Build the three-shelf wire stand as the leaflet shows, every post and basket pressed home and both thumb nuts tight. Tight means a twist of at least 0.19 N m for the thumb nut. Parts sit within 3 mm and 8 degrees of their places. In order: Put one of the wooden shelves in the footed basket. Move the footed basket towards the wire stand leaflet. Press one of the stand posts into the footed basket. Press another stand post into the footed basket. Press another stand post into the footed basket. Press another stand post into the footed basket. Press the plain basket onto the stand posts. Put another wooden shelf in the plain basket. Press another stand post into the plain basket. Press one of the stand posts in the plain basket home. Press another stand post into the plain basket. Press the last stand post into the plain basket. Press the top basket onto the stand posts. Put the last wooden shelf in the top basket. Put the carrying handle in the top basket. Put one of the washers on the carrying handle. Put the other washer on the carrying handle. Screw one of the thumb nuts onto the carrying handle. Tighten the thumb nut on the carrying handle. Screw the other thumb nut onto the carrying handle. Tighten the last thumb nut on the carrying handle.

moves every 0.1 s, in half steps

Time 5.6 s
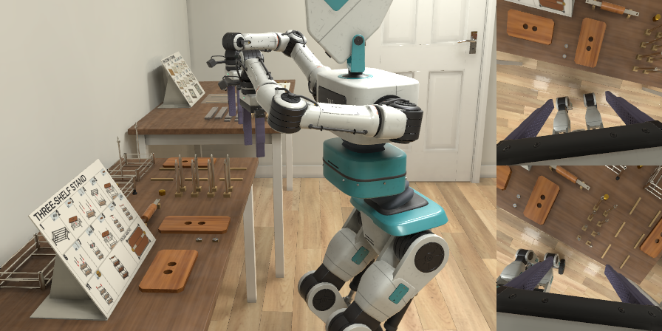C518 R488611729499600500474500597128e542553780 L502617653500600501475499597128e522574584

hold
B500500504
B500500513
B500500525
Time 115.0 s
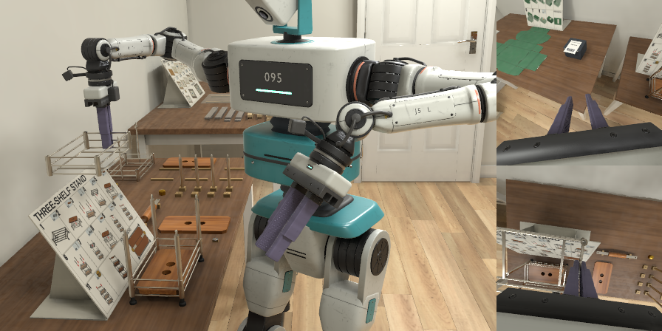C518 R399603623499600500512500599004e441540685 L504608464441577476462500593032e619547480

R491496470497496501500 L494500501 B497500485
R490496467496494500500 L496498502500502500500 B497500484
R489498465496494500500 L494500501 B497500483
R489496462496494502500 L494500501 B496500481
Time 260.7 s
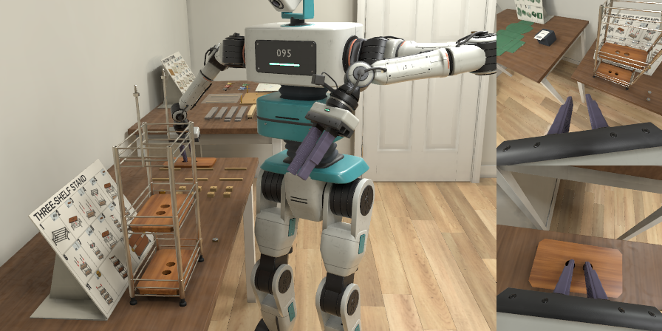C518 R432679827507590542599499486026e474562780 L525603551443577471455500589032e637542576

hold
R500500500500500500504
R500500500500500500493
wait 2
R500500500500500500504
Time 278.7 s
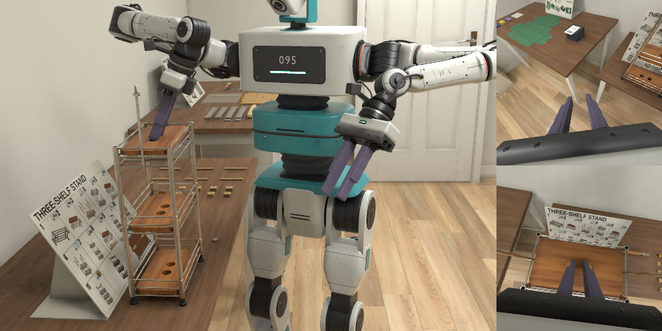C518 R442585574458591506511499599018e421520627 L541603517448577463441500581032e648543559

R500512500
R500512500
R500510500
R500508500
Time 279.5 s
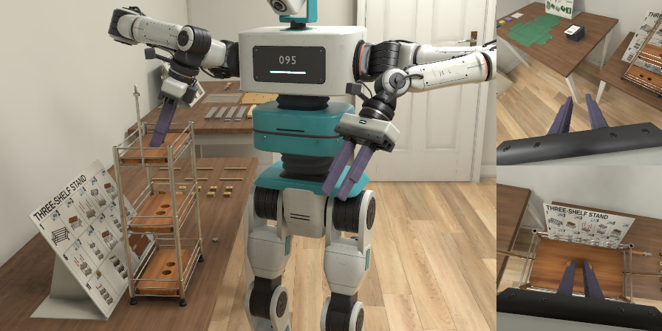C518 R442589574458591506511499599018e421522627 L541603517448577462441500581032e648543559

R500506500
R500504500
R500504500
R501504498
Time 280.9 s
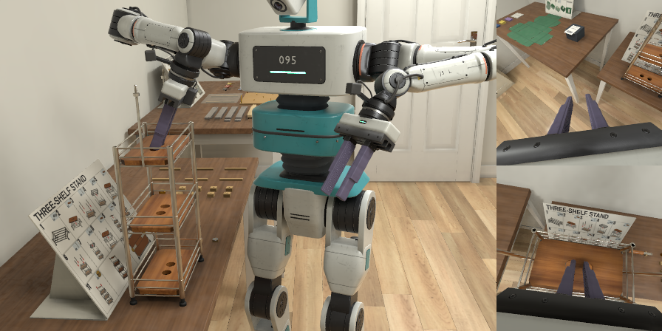C518 R442590574458591506511499599020e421522626 L541603517448577462441500581032e648543559

hold
hold
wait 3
R500490500e497506501
R500478500
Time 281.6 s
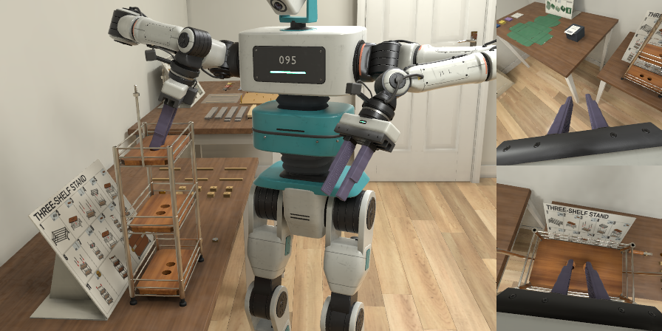C518 R442589574458591506511499599030e421522626 L541603517448577463441500581032e648543559

R498462499e500496504
R498446499
R490436501
R477436502500500500520e507454526
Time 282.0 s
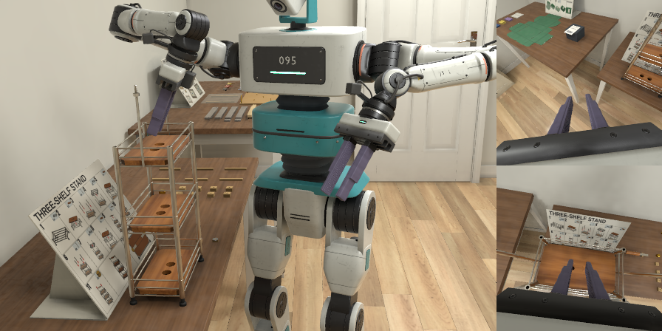C518 R441579574458591506511499599030e421519628 L541603517448577463441500581032e648543559

R448452507e502450546
R418470509e496456559
R403478511e494468562
R400478512
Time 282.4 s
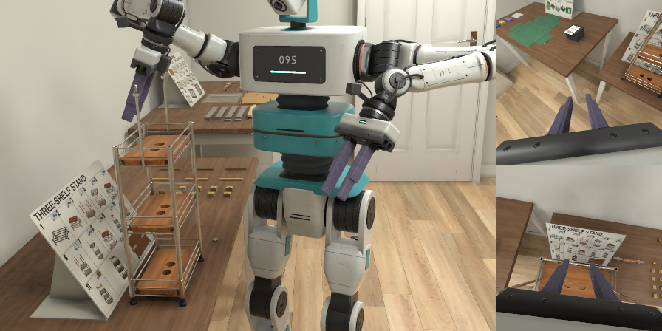C518 R425571575459591506511499599050e421510639 L541603517448577463441500581032e648543559

R400480512
R399482517
R405488530500502500500e485502550
R417496549498504499500
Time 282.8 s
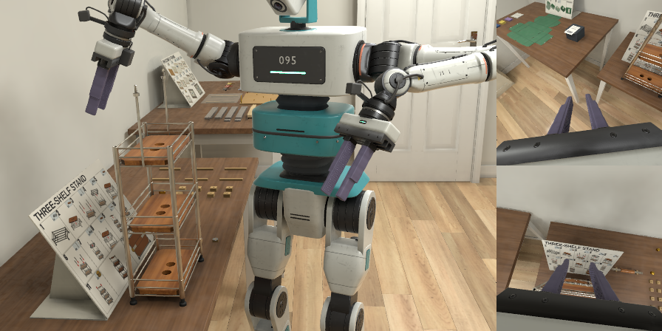C518 R404567580459591506512499599050e417511649 L541603517448577463441500581032e648543559

R440504571498508496500
R462512590499510494500
R475514598499512494500e485526590
R480514601499512494500e493526593
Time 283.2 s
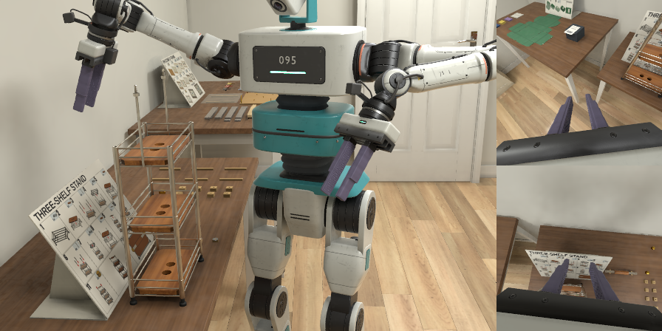C518 R394569598463593507518500598050e413516667 L541603517448577463441500581032e648543559

R482514602499512494500e497530593
R479516603500512493500e501536591
R479518600500512493500e503548585
R481518592500512493500e501562572
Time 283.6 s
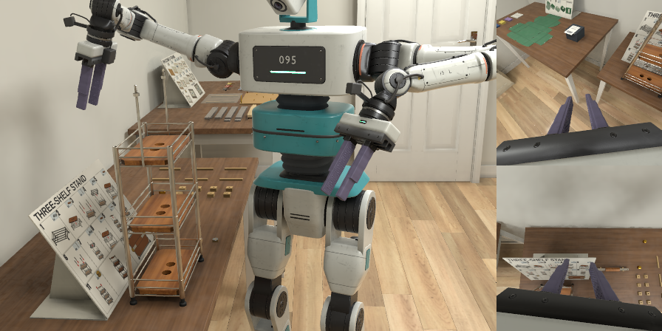C518 R390572620469595508526501597050e412525688 L541603517448577463441500581032e648543559

R489516566500510496500
R494512539502508497500e500536522
R496508526
R497506524503506499500
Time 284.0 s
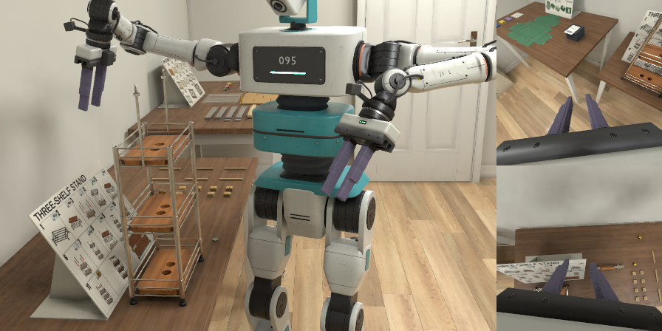C518 R388575630472596509531500595050e412536695 L541603517448577463441500581032e648543559

R497508524500506500500e500526512
R497508524499504497500e504516517
R496506521499504497500e507506519
R498510522501504498500
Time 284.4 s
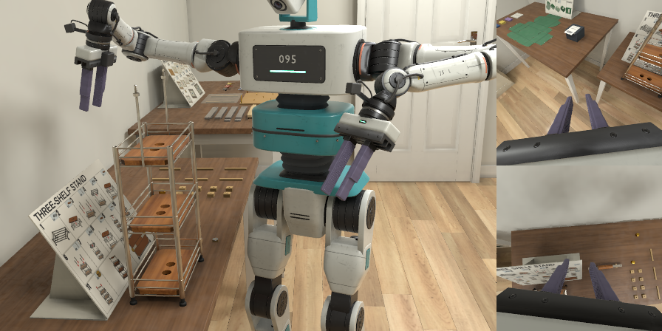C518 R387577635474596509534501594050e413541698 L541603517448577463441500581032e648543559

R497516534501506498500e526474541
R496526554498514496500
R499538575495520492500
R503552585494526491500
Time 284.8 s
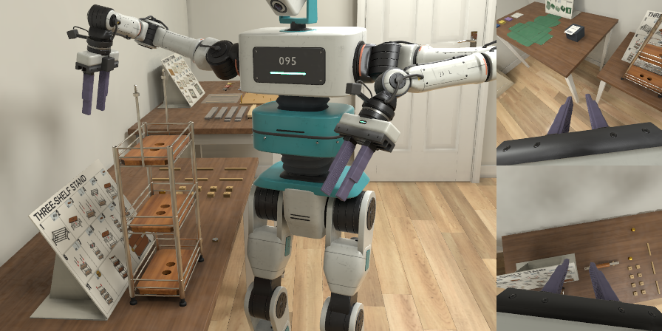C518 R387583646478597510543501590050e423531710 L541603517448577463441500581032e648544559

R507564583492528490500
R510570577492530490500
R515572573494532491500
R518574568494534491500
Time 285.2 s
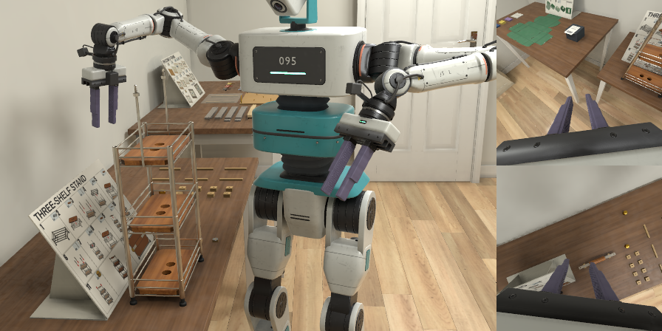C518 R389597663486599508562502578050e437525722 L541603517448577463441500581032e648544559

R520572562493534493500
R517572558493534493500
R518574557494534491500
R518574550493534493500
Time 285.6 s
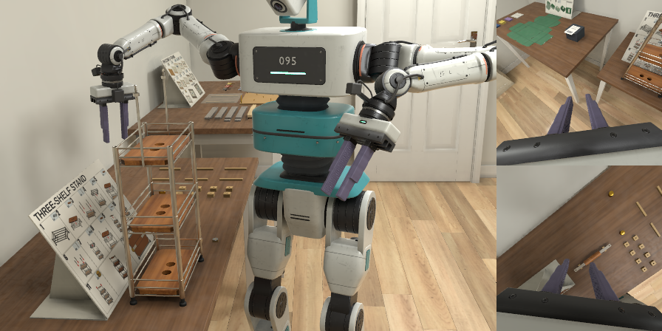C518 R393614676494600505581502559050e444524727 L541603517448577463441500581032e648544559

R520574543493534493500
R523572534494534494500
R527572524498534496500
R531572515497534498500e495510504
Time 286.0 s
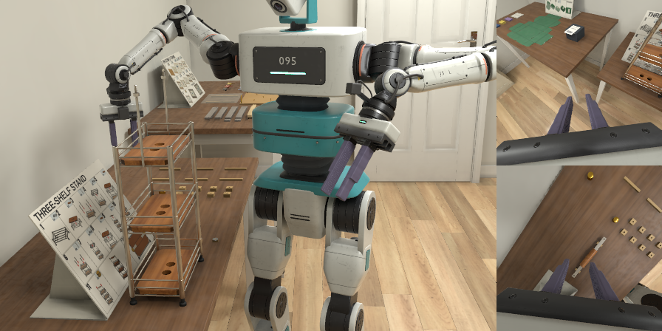C518 R398630683499600502593500536050e445525728 L541603517448577463441500581032e648544559

R533572507498536499500
R537572498498536499500
R537572490500534500500
R535568487500534500500e470522488
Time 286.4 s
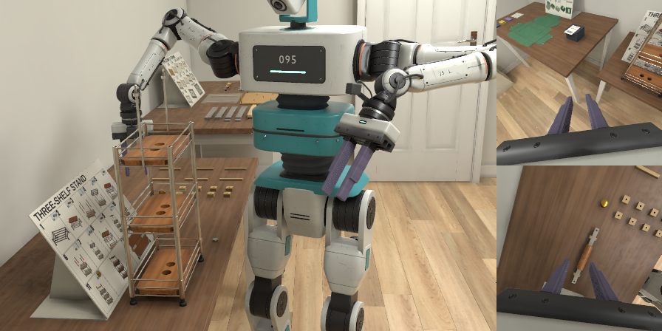C518 R406646683500600500599500510050e441528726 L541603517448577463441500581032e648543559

R535568487500534500500
R525566487500528500500
R515562491500518500500
R507550497
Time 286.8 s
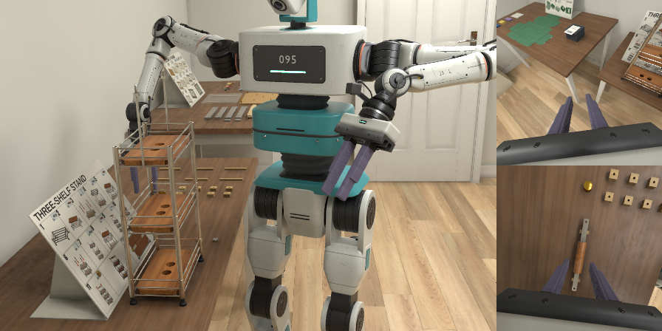C518 R411660681501600500600499490050e433534722 L541603517448577463441500581032e648543559

R502536501500504500500e483522489
R500524500
R501514498
hold
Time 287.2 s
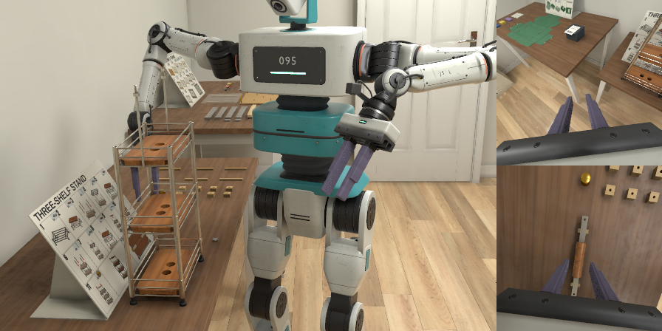C518 R412666681501600500599499488050e430537720 L541603517448577462441500581032e648543559

hold
hold
R500512500500500500494
R498528499
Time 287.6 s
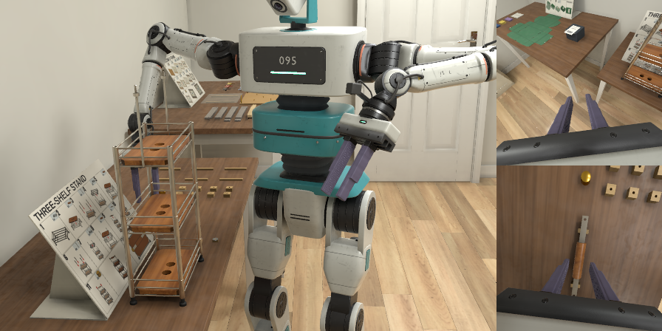C518 R412668681501600500599499488050e429538720 L541603517448577462441500581032e648543559

R499546497
R498554499
R500548500
R500534500
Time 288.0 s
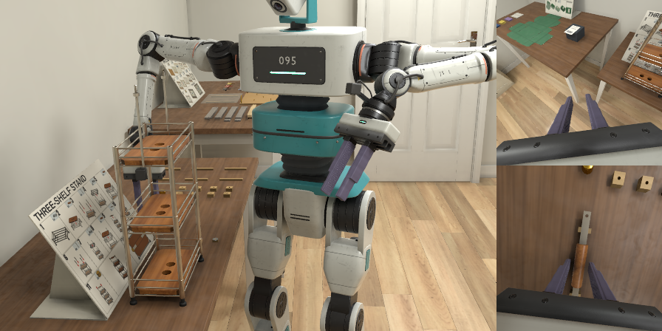C518 R412679680501600500599499488044e422544713 L541603517448577463441500581032e648543559

R500518500
hold
hold
R500498500500500500460
R500500500500498500460
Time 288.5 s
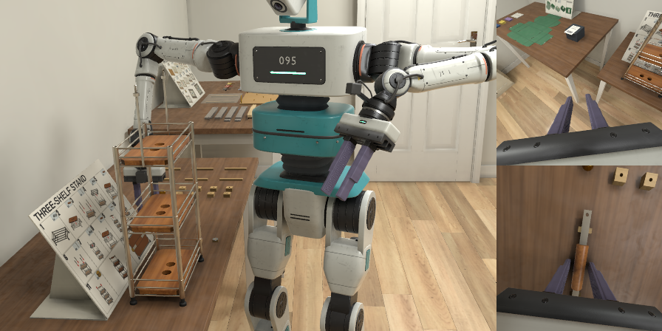C518 R411680680501600500599499488044e421545712 L541603517448577462441500581032e648543559

R500500500500498500460
hold
hold
R500500500500502500472
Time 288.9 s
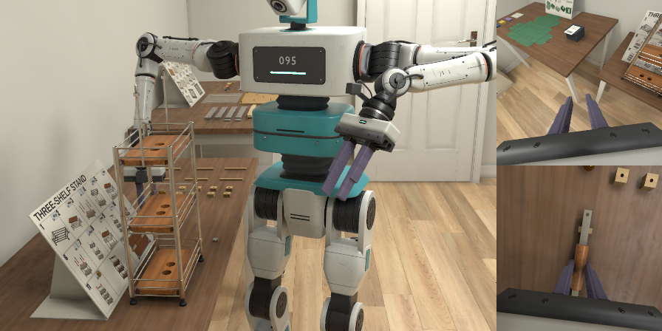C518 R411680680501600500599499489026e421545712 L541603517448577462441500581032e648543559

hold
hold
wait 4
R500484500
R500466500
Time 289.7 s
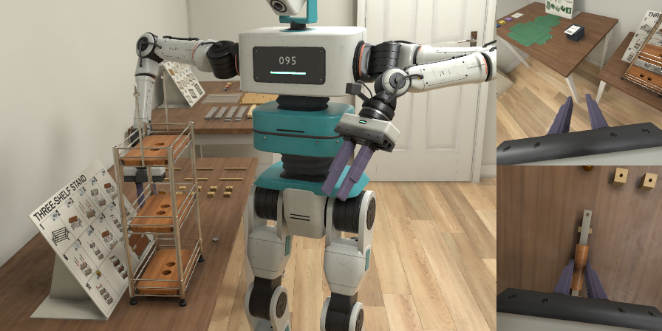C518 R411679680501600500599499488026e422544713 L541603517448577463441500581032e648543559

R499438502
R494416501
R482406505
R467408510
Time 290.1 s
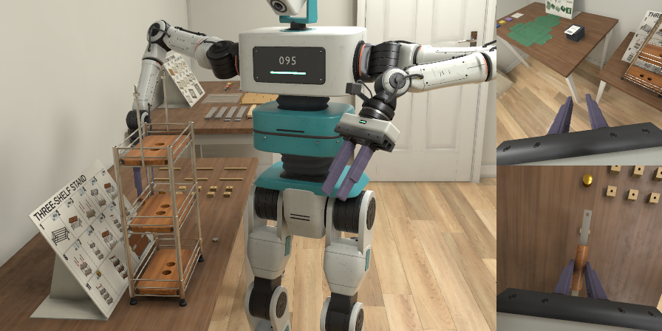C518 R410662681500600500599500488026e431535721 L541603517448577462441500581032e648543559

R459408512e549466531
R456408513
R456410510
R456412510
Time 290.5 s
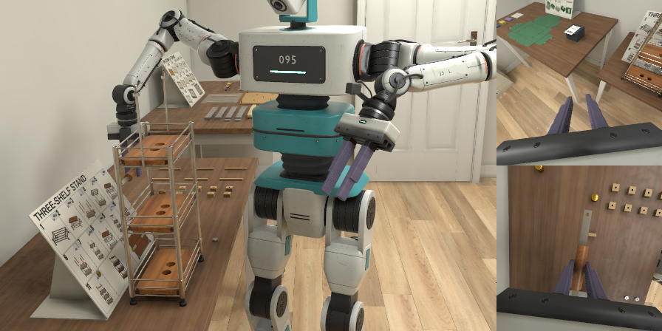C518 R400642683501600500599499488026e441528726 L541603517448577462441500581032e648543559

R455412511e527488513
R456412510
R458408502
R460406491
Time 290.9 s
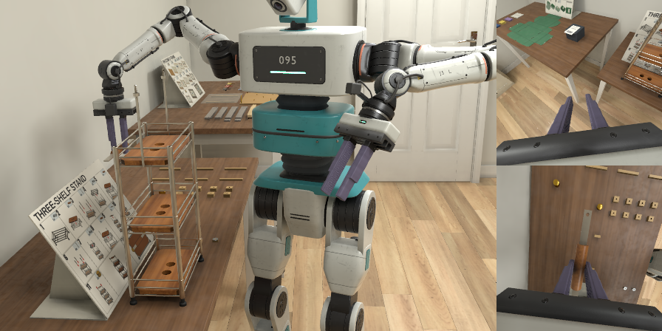C518 R391623685501600500599499488026e445525728 L541603517448577462441500581032e648543559

R466406476
R470410465e483498489
R477418450
R485424438
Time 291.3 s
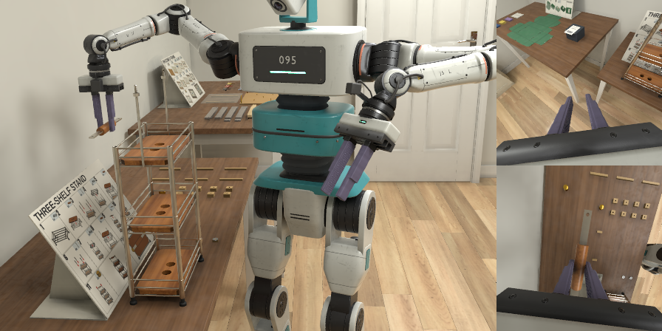C518 R385603678501600500599499488026e442523725 L541603517448577462441500581032e648543559

R491430428
R496436421
R498438421
R497438422
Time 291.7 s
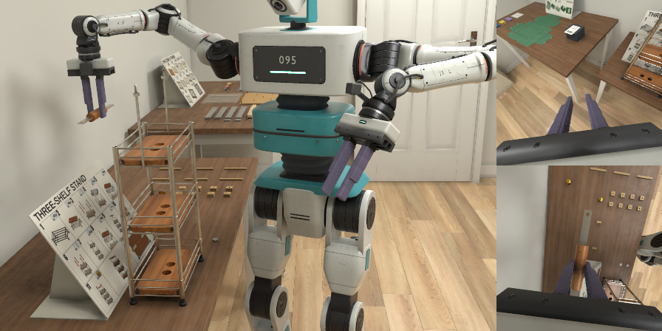C518 R383588661501600501599499488026e433523718 L541603517448577462441500581032e648543559

R500436422
R503436421e454504449
R501438420e461490442
R501442420
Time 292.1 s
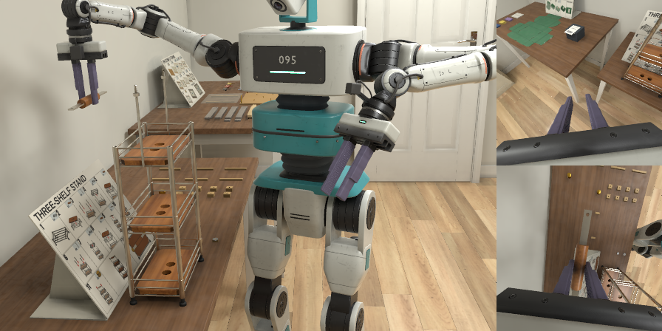C518 R383575645501600501599499488026e423523706 L541603517448577462441500581032e648543559

R504444419e483454437
R509442418e504420434
R515444413
R521450407496498502500
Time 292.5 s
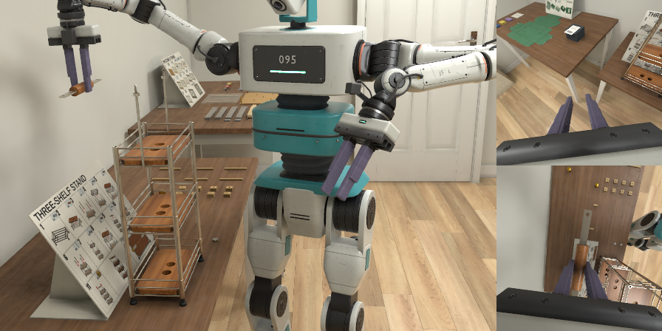C518 R385563627501600501599499488026e421510691 L541603517448577462441500581032e648543559

R528456408
R532460409
R539462409
R544466409e517470425
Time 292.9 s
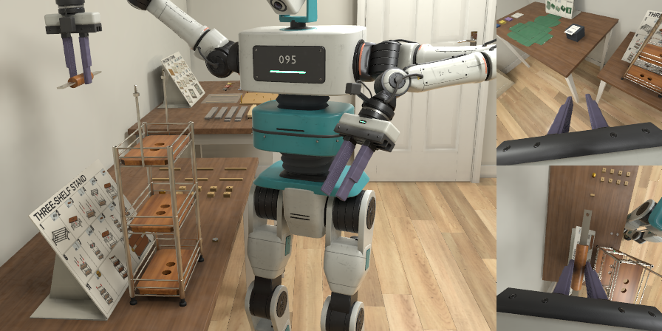C518 R392555607501600501599499489026e424499674 L541603517448577462441500581032e648543559

R545468410
R544468412e512486425
R549470415e507494429
R558476421e505502437
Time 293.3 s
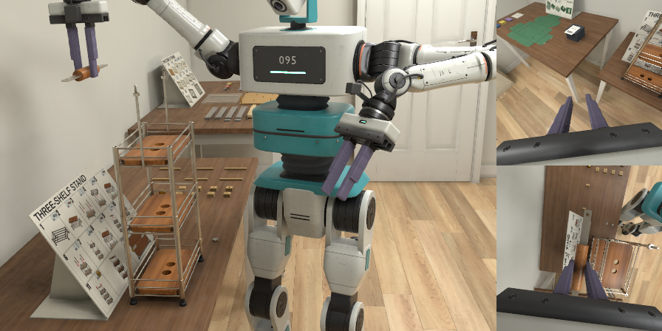C518 R402548588500600500599500489026e427496657 L541603517448577462441500581032e648543559

R572484435e510500452
R584490449500498500500e510498466
R594494465e510496480
R598500477e505498489
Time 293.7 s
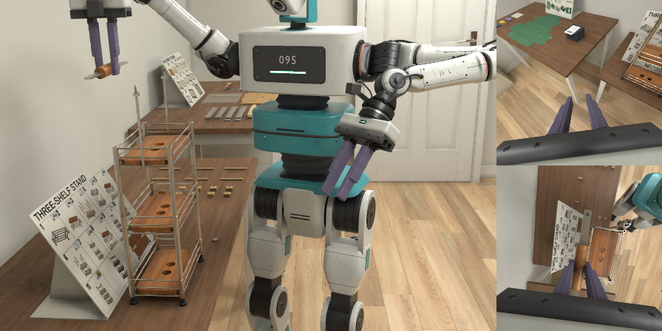C518 R420546576500600501599500490026e429496649 L541603517448577462441500581032e648543559

R598502487
R593504493e504498493
R571504496e498504492
R547504497e495506492
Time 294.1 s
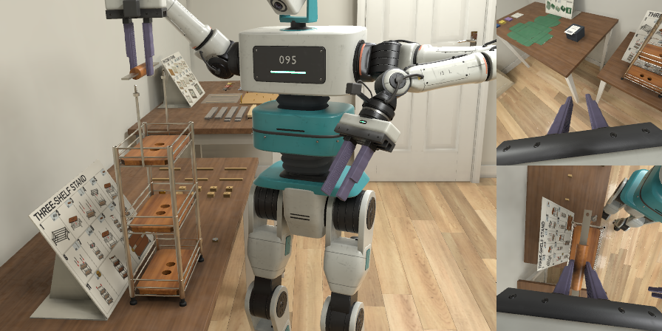C518 R439547574500600500599501490026e430495647 L541603517448577462441500581032e648543559

R524502499
hold
hold
hold
hold
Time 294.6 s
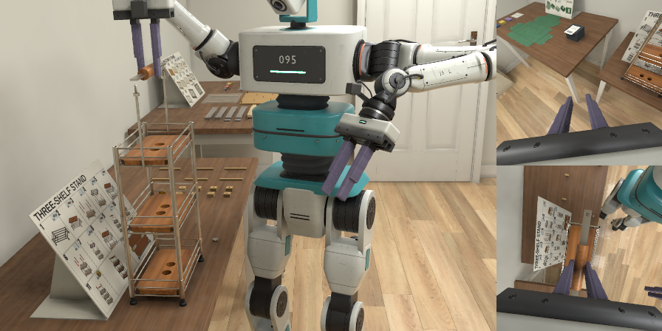C518 R442547574500600500599500490026e430495647 L541603517448577463441500581032e648543559

R500500500
R501502498
R501504498
R503506499
R503508499
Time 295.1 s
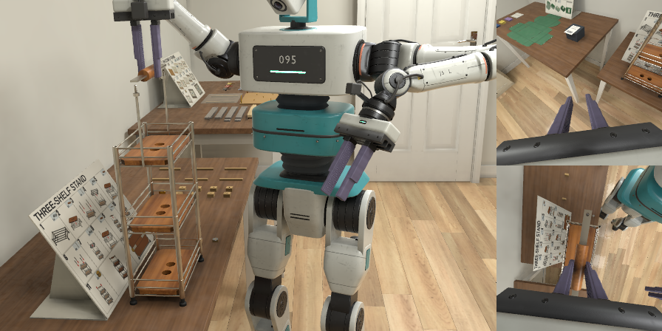C518 R443548574500600500599500490026e430495646 L541603517448577463441500581032e648543559

R501508498
R500508500
R500508500
R502508501
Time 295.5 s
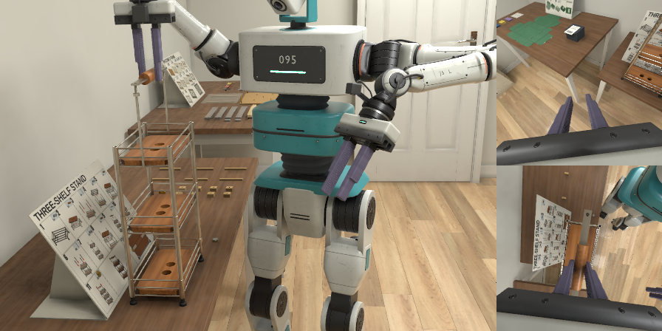C518 R443550573500600500599500490026e429496647 L541603517448577462441500581032e648543559

R502508501
R499510502
R499510502
R500498500500500500500
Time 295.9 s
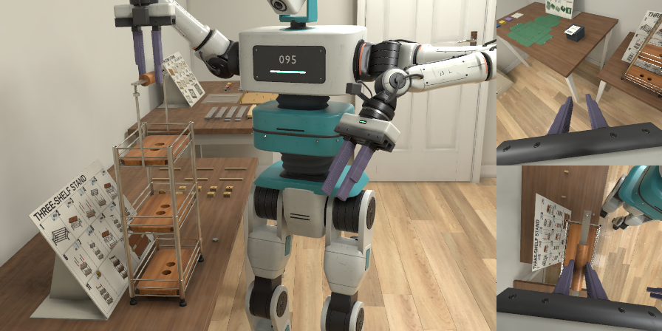C518 R443551573500600499599500490026e429496647 L541603517448577462441500581032e648543559

hold
hold
hold
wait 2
R499498502503500499500
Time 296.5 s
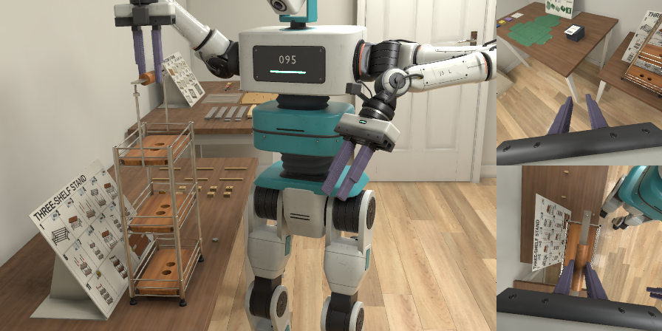C518 R443551573500600499599500490026e429496647 L541603517448577462441500581032e648543559

R499498502503502499500
R499500502
hold
hold
hold
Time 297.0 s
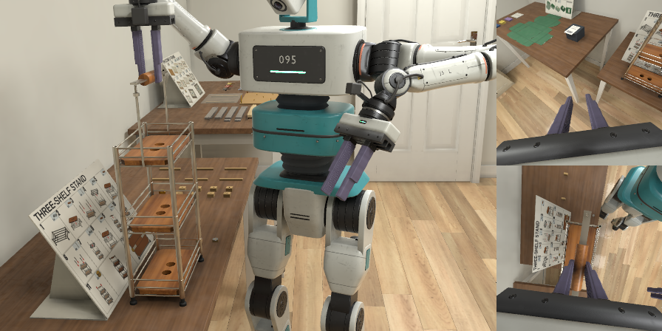C518 R443551574500600500599500489026e429496647 L541603517448577462441500581032e648543559

R500500500502500501500
R500500500503500499500
R500502500503500499500
R500504500503500499500
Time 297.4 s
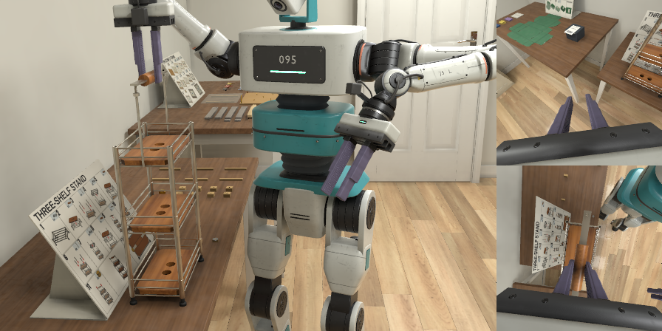C518 R443551574501600502599500489026e429496646 L541603517448577462441500581032e648543559

R501504503504500500500e494510487
R502504501506500499500
R500506500506500499500e492512486
R500506500504500500500
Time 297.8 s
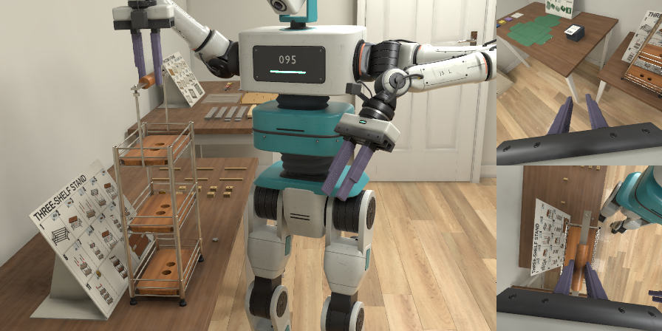C518 R443552574501600506599499489026e428498643 L541603517448577462441500581032e648543559

R500506500
R502506501
R502504501
R500504500
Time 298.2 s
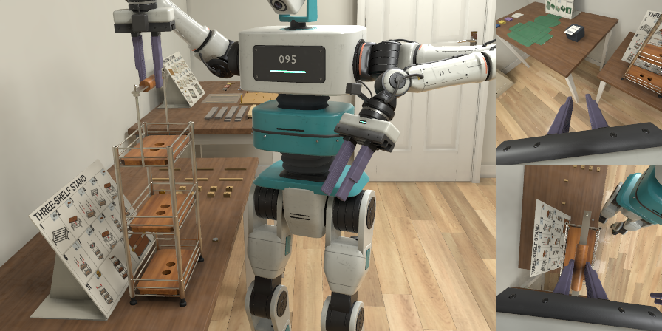C518 R443554574501600506599500489026e428499643 L541603517448577463441500581032e648543559

R500504500
R500506500
R500506500
R500500500500500500500
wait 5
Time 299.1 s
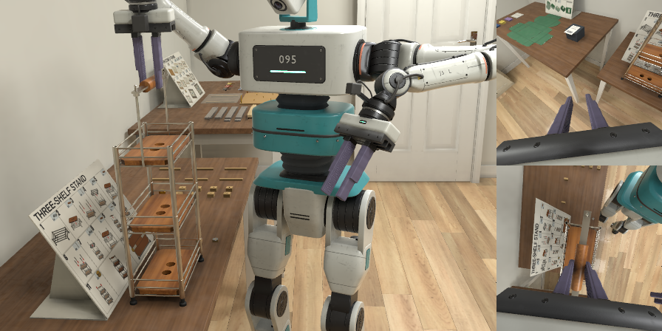C518 R443554574501600505599500489026e428499643 L541603517448577463441500581032e648543559

R500500500503500499515
R500500500503500499512
hold
hold
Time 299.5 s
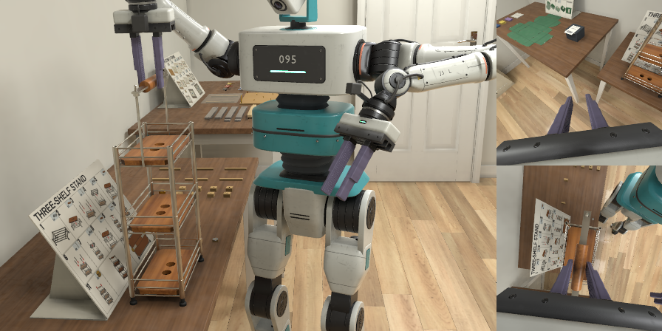C518 R443554574501600506599500489041e428499643 L541603517448577462441500581032e648543559

hold
hold
hold
hold
R500486500e499504494
